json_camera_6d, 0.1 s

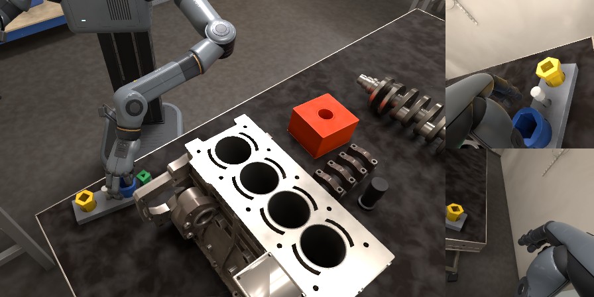R -603 -96 860, -3 63 77, 10 77 -63, 96, tips 17 -13 122, 29 106 123, 6 107 125, -18 107 121. L -277 86 936, -1 63 78, 23 -76 61, 89, tips 17 7 124, 28 -99 125, 6 -100 125, -13 -40 67. Camera 1568, 3 -63 -77
{"right": {"position": [-0.603, -0.096, 0.860], "rotation": [0.995, -0.058, 0.082, 0.097, 0.773, -0.627], "gripper": 0.096, "thumb": [0.017, -0.013, 0.122], "index": [0.029, 0.106, 0.123], "middle": [0.006, 0.107, 0.125], "ring": [-0.018, 0.107, 0.121]}, "left": {"position": [-0.277, 0.086, 0.936], "rotation": [-0.973, -0.189, 0.136, 0.232, -0.755, 0.613], "gripper": 0.089, "thumb": [0.017, 0.007, 0.124], "index": [0.028, -0.099, 0.125], "middle": [0.006, -0.100, 0.125], "ring": [-0.013, -0.040, 0.067]}}

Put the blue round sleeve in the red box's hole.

{"right": {"position": [-0.603, -0.096, 0.860], "rotation": [0.995, -0.058, 0.082, 0.097, 0.773, -0.627], "gripper": 0.096, "thumb": [0.017, -0.013, 0.122], "index": [0.029, 0.106, 0.124], "middle": [0.006, 0.107, 0.125], "ring": [-0.018, 0.107, 0.121]}, "left": {"position": [-0.278, 0.093, 0.944], "rotation": [-0.973, -0.190, 0.134, 0.232, -0.751, 0.618], "gripper": 0.075, "thumb": [0.017, -0.002, 0.124], "index": [0.028, -0.091, 0.124], "middle": [0.006, -0.095, 0.125], "ring": [-0.013, -0.040, 0.066]}}
